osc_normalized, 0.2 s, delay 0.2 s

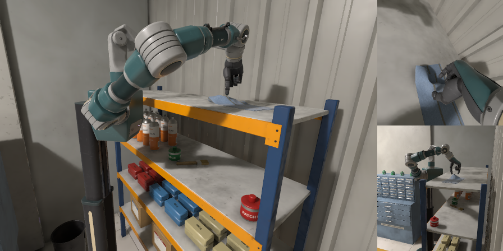R 513 26 1453, 0 -3 -100, 14 99 -3, 27, tips 15 18 124, 15 76 126, 6 43 75, -10 40 66, -22 39 60. Camera 427 -751 1490, -9 97 -24, 99 10 3

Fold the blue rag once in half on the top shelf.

[0.001, -0.012, -0.089, 0.014, -0.003, 0.048, 0.28, 0.000, -0.013, 0.000, -0.001, 0.010, 0.000, 0.000, 0.000, 0.000, 0.000, 0.000, 0.000, 0.000, 0.000, 0.000]
